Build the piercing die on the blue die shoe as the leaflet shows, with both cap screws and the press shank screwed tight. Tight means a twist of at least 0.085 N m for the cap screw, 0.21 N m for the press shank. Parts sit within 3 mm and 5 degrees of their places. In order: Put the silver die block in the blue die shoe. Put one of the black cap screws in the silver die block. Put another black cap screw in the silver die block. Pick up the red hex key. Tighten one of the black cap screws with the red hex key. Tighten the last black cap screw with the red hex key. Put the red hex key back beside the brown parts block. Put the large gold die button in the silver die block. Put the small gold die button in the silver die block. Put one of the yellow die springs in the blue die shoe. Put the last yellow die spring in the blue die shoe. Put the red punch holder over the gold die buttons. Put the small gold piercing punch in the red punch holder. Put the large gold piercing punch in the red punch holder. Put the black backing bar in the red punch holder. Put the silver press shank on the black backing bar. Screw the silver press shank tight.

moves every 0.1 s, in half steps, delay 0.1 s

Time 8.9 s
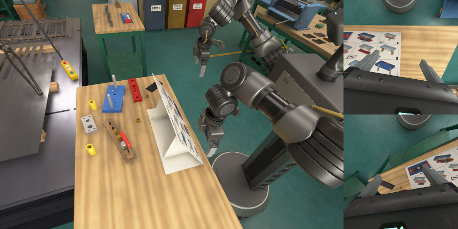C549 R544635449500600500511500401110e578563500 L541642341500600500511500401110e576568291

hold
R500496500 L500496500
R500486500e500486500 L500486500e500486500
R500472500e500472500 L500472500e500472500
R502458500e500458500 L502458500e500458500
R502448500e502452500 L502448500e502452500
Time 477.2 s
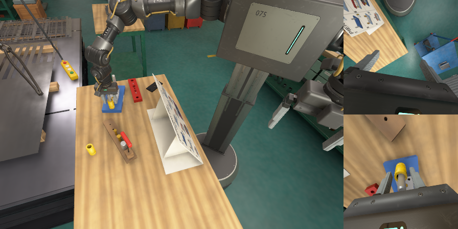C549 R423683426500600500400500492048e451573464 L579583310500600500589500454110e640510312

R502450502
R502446500
R502446500
R502452500
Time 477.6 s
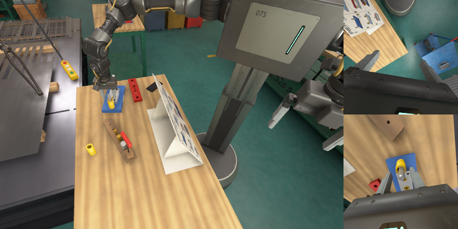C549 R423674427500600500400500492048e451569468 L579583310500600500589500454110e640510312

R502460500
R502472502
hold
R500496500
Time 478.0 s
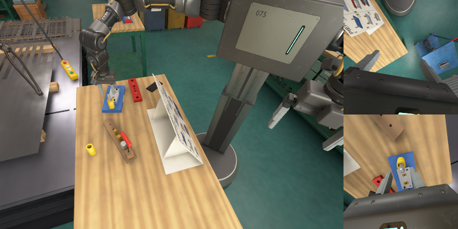C549 R423666427500600500400500492048e452565471 L579583310500600500589500454110e640510312

hold
hold
R496500488500502500500
R490498475500504500500
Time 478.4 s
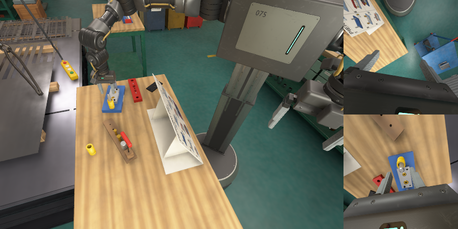C549 R423665427500600500400500492048e452565471 L579583310500600500589500453110e640510312

R481500459500504500500
R475500449500506500500
R472500444500506500500
R471498444500506500500
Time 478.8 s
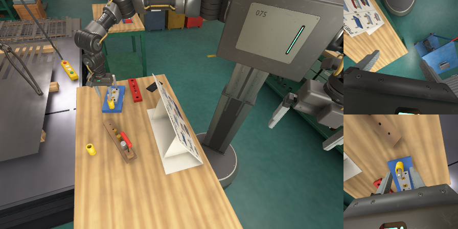C549 R420665420500600500400500495048e450567464 L580583310500600500589500454110e640510312

R471498444500506500500
R471496446500508502500
R473496446500508502500
R475496445
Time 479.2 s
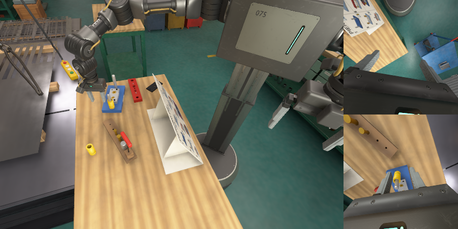C549 R414665409500600500400500499048e450569450 L579583310500600500589500454110e640510312

R480498455500504500500
R486498466500504500500
R491498481
R497498492
